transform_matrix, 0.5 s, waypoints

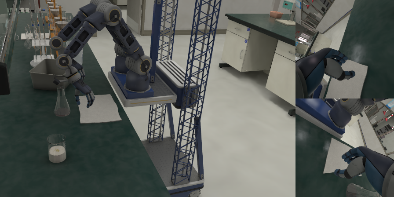R 550 122 967, 0 0 -100, -85 53 0, 38, tips 12 14 104, 18 65 105, 3 65 105, -10 65 102. L 556 393 951, 0 0 -100, 79 -62 0, 38, tips 12 -14 104, 18 -65 105, 3 -65 105, -10 -65 102. Camera 726 1671 1641, -32 -83 -45, -94 33 7
right matrix: -0.534 -0.846 -0.003 0.550 -0.846 0.534 -0.003 0.122 0.004 0.001 -1.000 0.967; gripper: 0.038; thumb: 0.012 0.014 0.104; index: 0.018 0.065 0.105; middle: 0.003 0.065 0.105; ring: -0.010 0.065 0.102
left matrix: 0.616 0.788 0.004 0.556 0.788 -0.616 0.003 0.393 0.005 0.001 -1.000 0.951; gripper: 0.038; thumb: 0.012 -0.014 0.104; index: 0.018 -0.065 0.105; middle: 0.003 -0.065 0.105; ring: -0.010 -0.065 0.102

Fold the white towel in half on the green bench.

right matrix: 0.022 -1.000 0.001 0.550 -1.000 -0.022 -0.001 0.134 0.001 -0.001 -1.000 0.928
left matrix: 0.106 0.994 -0.003 0.558 0.994 -0.106 0.003 0.393 0.003 -0.003 -1.000 0.922; ring: -0.010 -0.066 0.102
